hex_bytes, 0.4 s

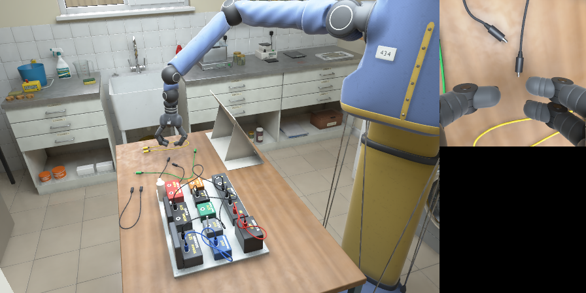R -274 792 1418, -9 99 -8, -99 -9 5, 26, tips 0 -25 158, 15 23 160, -15 24 160. Base. Camera 871, -2 50 87, 100 3 0

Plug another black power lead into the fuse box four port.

83C87580E7ED80F81BD458008008008008008008008008008008007FD
